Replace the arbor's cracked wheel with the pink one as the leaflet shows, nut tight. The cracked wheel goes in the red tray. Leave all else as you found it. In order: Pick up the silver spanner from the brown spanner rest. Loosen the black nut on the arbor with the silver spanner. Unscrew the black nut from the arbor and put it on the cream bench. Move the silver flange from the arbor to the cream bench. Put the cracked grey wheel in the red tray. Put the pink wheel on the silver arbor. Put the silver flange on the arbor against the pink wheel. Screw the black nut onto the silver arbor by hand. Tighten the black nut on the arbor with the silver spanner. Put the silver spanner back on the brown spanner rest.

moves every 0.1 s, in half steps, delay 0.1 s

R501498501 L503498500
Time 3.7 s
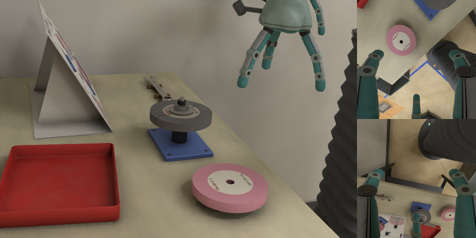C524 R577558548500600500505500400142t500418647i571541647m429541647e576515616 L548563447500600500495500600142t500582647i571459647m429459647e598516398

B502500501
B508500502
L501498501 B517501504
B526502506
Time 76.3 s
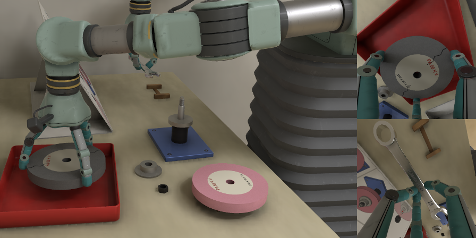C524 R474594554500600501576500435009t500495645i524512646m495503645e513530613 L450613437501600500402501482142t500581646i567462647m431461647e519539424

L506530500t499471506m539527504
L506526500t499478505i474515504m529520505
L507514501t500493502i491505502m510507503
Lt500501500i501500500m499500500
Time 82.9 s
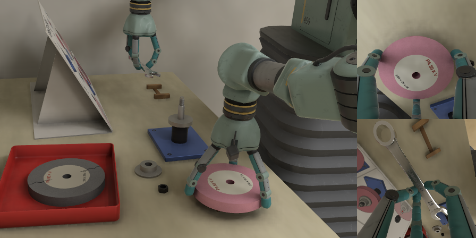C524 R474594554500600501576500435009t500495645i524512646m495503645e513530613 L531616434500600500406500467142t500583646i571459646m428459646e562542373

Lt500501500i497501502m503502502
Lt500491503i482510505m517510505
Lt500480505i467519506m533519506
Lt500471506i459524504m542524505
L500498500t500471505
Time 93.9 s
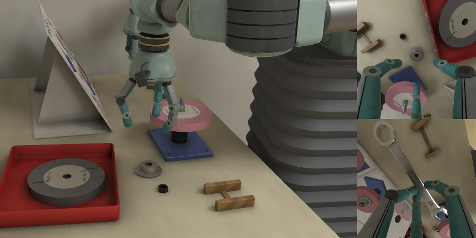C524 R474594554500600500576500435009t500495645i524512646m495503645e513530613 L489595457500600500406500467071t500546647i536479646m463479647e530529400

L503558497t500494500i496502500m504503500
L501540499t500495500i496502500m503502500
Lt500495499i493504499m508505499
Lt500489497i487508496m514508496
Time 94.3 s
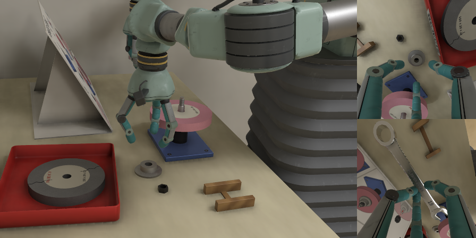C524 R474594554500600501576500435009t500495645i524512646m495503645e513530613 L489603457500600500406500467057t500537647i532482646m469482647e530534400

Lt500497500i497502500m503502500
Lt500502501i503498501m496497501
Lt500505502
L504500498i504498501
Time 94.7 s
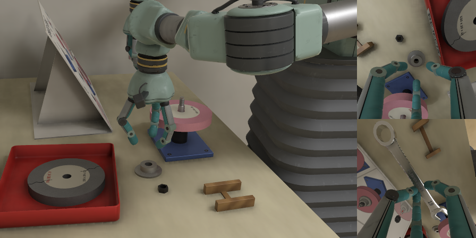C524 R474594554500600500576500435009t500495645i524512646m495503645e513530613 L489604457500600500406500467048t500533646i527484646m473484646e530535400

L503518500m498499500
L503538500t500499500i500500501m500501500
L503560500i499500500
L503570500m501500500
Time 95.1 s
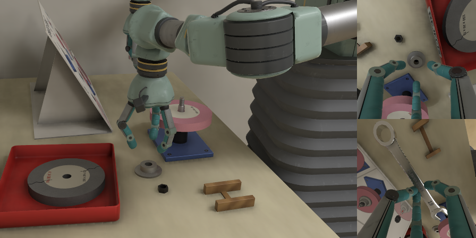C524 R474594554500600500576500435009t500495645i524512646m495503645e513530613 L489608457500600500406500467052t500534647i530483647m470483646e530538401

L504570501i499501500m501500500
L503560500
L503540500
hold
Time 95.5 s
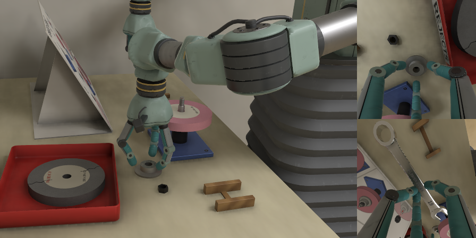C524 R474594554500600501576500435009t500495645i524512646m495503645e513530613 L489618457500600500406500467051t500533647i529484647m471483646e531544402

hold
L503500500t500495500i496502500m503502500
Li495502500m504502500
L503498500t500495500i495503500m504502500
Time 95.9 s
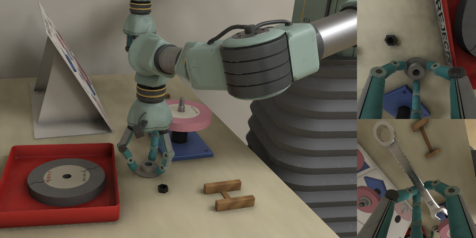C524 R474594554500600500576500435009t500495645i524512646m495503645e513530613 L489620457500600500406500467047t500531647i527484647m473484646e531545402

Lt500495500i495503500m504502500
Lt500495500i495503500m504502500
Lt500495500i495503500m504502500
Lt500495500i499500500m504502500
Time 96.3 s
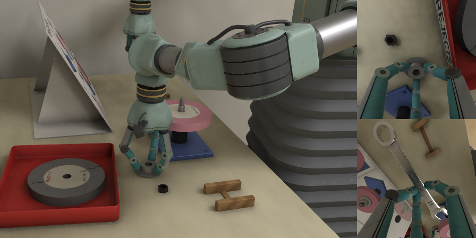C524 R474594554500600500576500435009t500495645i524512646m495503645e513530613 L489620457500600500406500467035t500525647i522487647m477486646e531545402

Lt500500499m504503500
Lt500497499i496503498m502502499
Lt500492497i489507496m507505497
Lt500489496i486509494m511506495
Lm511506495
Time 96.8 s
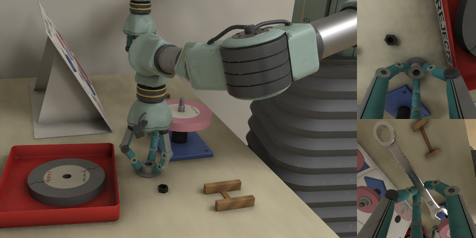C524 R474594554500600500576500435009t500495645i524512646m495503645e513530613 L489620457500600500406500467031t500523647i520488647m479488646e531545402

hold
hold
L503478500
L503456500
L501422499
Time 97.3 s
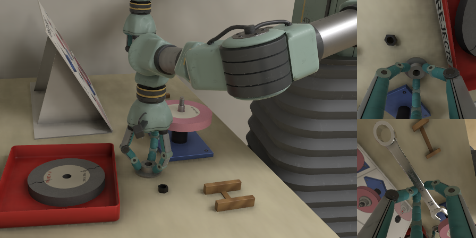C524 R474594554500600501576500435009t500495645i524512646m495503645e513530613 L489620457500600500406500467031t500523646i520488647m480488646e531545402

L501394499
L504368501t500490496i487508494m511507495
L509352511t500489496i485509493m513508494
L523356536t500487495i484510492m515509493
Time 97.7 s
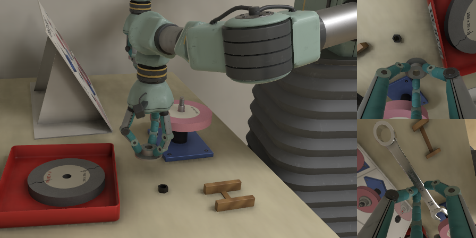C524 R474594554500600501576500435009t500495645i524512646m495503645e513530613 L489607457500600500406500467030t500523646i520488647m480488646e530537401

L537374568i483510491m515509492
L555410602t500487494
L565446626
L571476637
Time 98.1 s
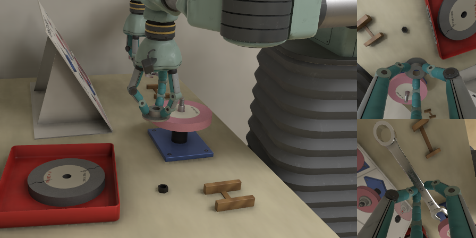C524 R474594554500600501576500435009t500495645i524512646m495503645e513530613 L493588465500600500406500467030t500523646i520489647m480488646e528525404

L570494636
L561502613
L547504587
L531502552
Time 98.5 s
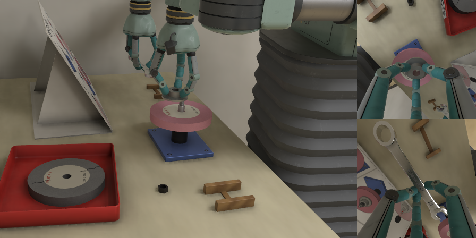C524 R474594555500600500576500435009t500495645i524512646m495503645e513530613 L502585485500600499406500467030t500522646i520489647m480488646e520525417

hold
L509498508
hold
hold
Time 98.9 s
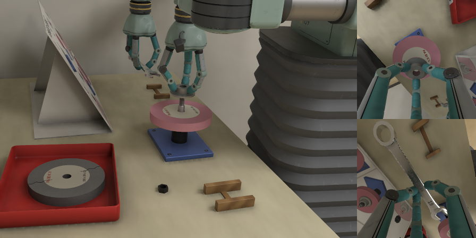C524 R474594554500600500576500435009t500495645i524512646m495503645e513530613 L506586492500600500406500467030t500522646i520489647m480488646e518526423

hold
hold
L503500500
L503506503
L503510503
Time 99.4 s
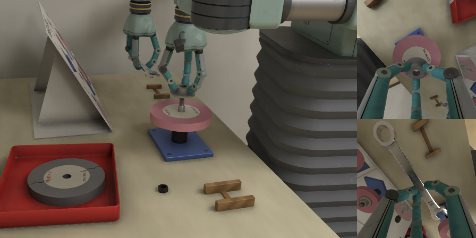C524 R474594555500600500576500435009t500495645i524512646m495503645e513530613 L506586492500600500406500467030t500522646i520489647m480488646e518526423

L501512501
L503512500
L503512497
L504514498
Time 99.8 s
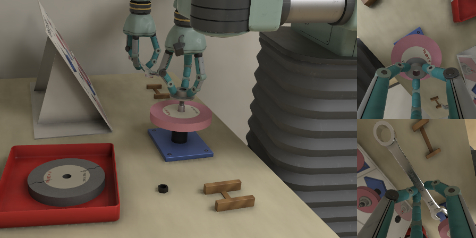C524 R474594555500600500576500435009t500495645i524512646m495503645e513530613 L506589492500600500406500467030t500522646i520489647m480488646e518528423

L504514498
L504514498
L501514499
L501512499
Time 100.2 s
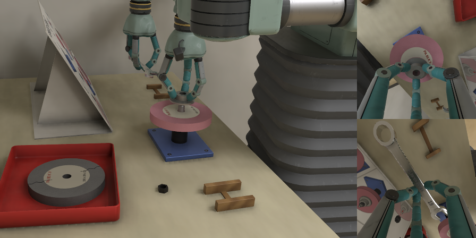C524 R474594554500600500576500435009t500495645i524512646m495503645e513530613 L506591492500600500406500467030t500522646i520489647m480488646e518530423

L501512499
L504512498
L504514498
L504514498
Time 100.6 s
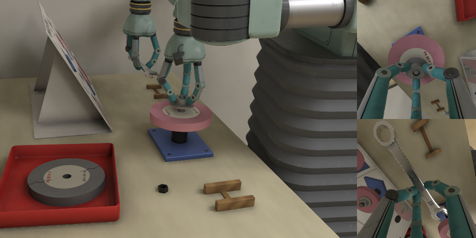C524 R474594554500600500576500435009t500495645i524512646m495503645e513530613 L506593492500600500406500467030t500522646i520489646m480488646e518531423

L504516498
L503496497
hold
L501484501
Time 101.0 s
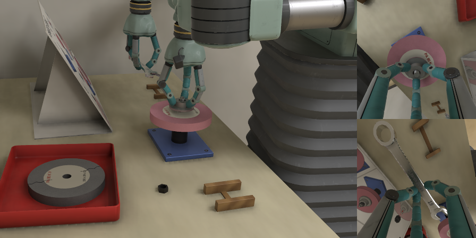C524 R474594554500600501576500435009t500495645i524512646m495503645e513530613 L506594492500600500406500467030t500523646i520489646m480488646e518532423

hold
hold
hold
L504498498i483508492m514510493
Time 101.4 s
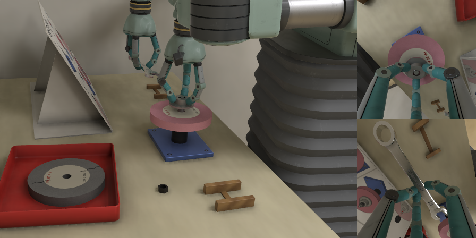C524 R474594555500600500576500435009t500495645i524512646m495503645e513530613 L506593492500600500406500467030t500523646i520489646m480488646e518531423

L503500497
L504504498
L504506498
hold
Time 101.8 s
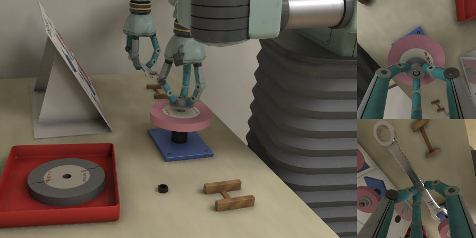C524 R474594554500600500576500435009t500495645i524512646m495503645e513530613 L506594492500600500406500467030t500523646i520489646m480489646e518531423

hold
L503502500
hold
L503502500
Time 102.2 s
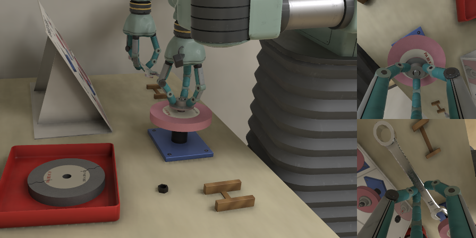C524 R474594554500600500576500435009t500495645i524512646m495503645e513530613 L506595492500600500406500467030t500523646i520489646m480489646e518532423

L503500500503500500500
L503500500
L503500500
L503502503
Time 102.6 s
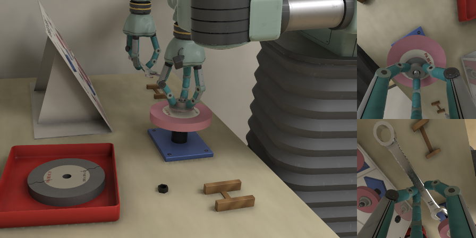C524 R474594554500600500576500435009t500495645i524512646m495503645e513530613 L506595492500600500406500467030t500523646i520489646m480489646e518533423

hold
hold
L503500503
hold
L501502501
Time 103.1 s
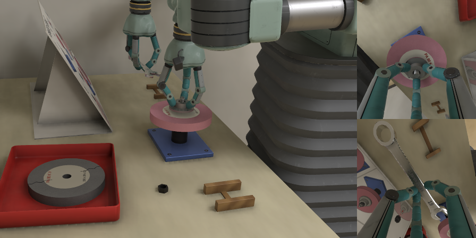C524 R474594554500600501576500435009t500495645i524512646m495503645e513530613 L506596492500600500406500467030t500523646i520489646m480489646e518533423

hold
hold
L504500501
L504500501
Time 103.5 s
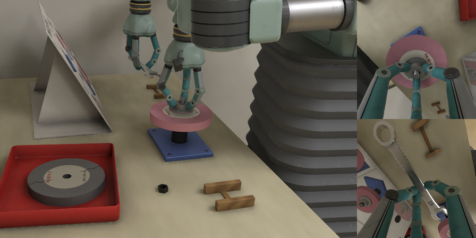C524 R474594554500600501576500435009t500495645i524512646m495503645e513530613 L506596492500600500406500467030t500523646i520489646m480489646e518533423

hold
L503500503
L503500503
L503502503
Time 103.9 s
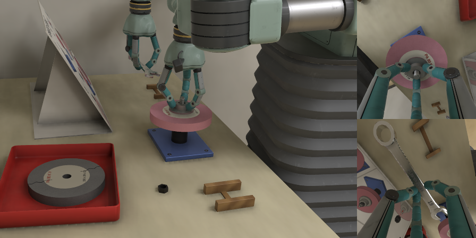C524 R474594554500600501576500435009t500495645i524512646m495503645e513530613 L506597492500600500406500467030t500523646i520489646m480489646e519534423

hold
hold
L503500503
L503500503i484509493m515509492
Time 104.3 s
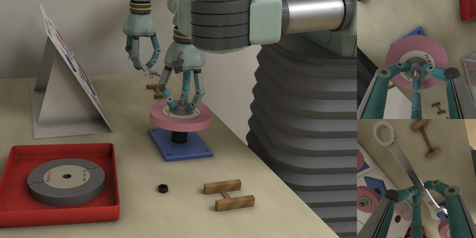C524 R474594554500600501576500435009t500495645i524512646m495503645e513530613 L506597492500600500406500467030t500523646i520489646m480489646e519534423

hold
L503502503
hold
hold
hold
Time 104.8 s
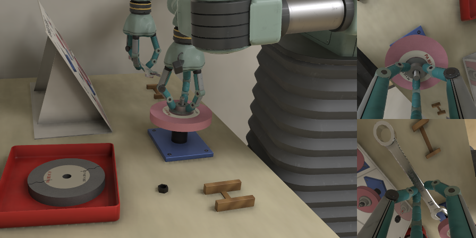C524 R474594554500600501576500435009t500495645i524512646m495503645e513530613 L506597492500600500406500467030t500523646i521489646m481488645e519534423

L503502500
L503504500
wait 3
L504502498
L503500500
L503498500
L506498500
L503496500t501487495i482509492m513510493
L501496499
hold
L500494503
L502496504
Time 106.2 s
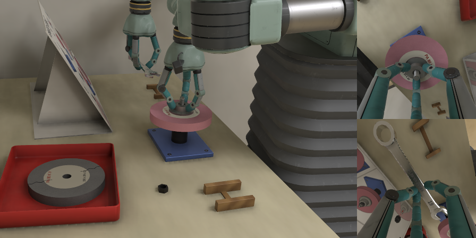C524 R474594554500600500576500435009t500495645i524512646m495503645e513530613 L506597492500600500406500467030t500523646i520489646m480489645e519534423

L503500503
L501502501
L501504499
L501504499
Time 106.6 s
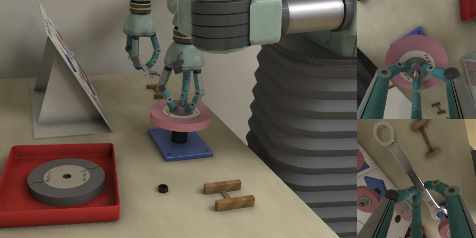C524 R474594554500600501576500435009t500495645i524512646m495503645e513530613 L506597492500600500406500467030t500523646i520489647m481489645e519534423

L501506499
hold
L501506499
L501504501
L504502501
L504500504
L506498503
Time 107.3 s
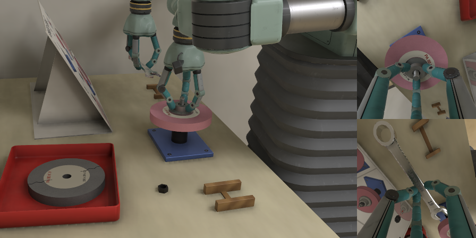C524 R474594554500600501576500435009t500495645i524512646m495503645e513530613 L506597492500600500406500467030t500523646i520489646m481489645e519534423

L504498498
L503500497
hold
L503502497
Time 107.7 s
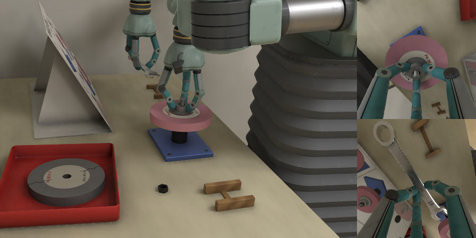C524 R474594554500600500576500435009t500495645i524512646m495503645e513530613 L506597492500600500406500467030t500523646i520489646m480489645e519534423

hold
L504504498
L506500497
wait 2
L504498496
hold
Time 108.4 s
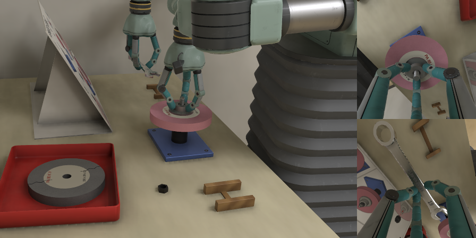C524 R474594555500600500576500435009t500495645i524512646m495503645e513530613 L506597492500600501406500467030t500523646i520489646m480489645e519534423

L504496496
L503494497
L500498497
L500500497
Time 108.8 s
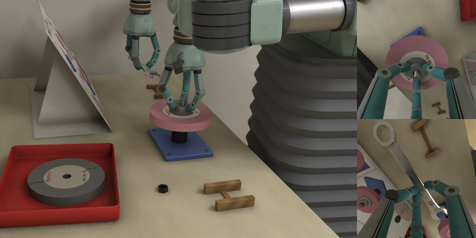C524 R474594555500600500576500435009t500495645i524512646m495503645e513530613 L506597492500600501406500467030t500523646i519489646m479489646e519534422

L501502499t501486495i484510492m515508493
hold
L501502499
L501504499
L500502500
L499500501
hold
L500498503
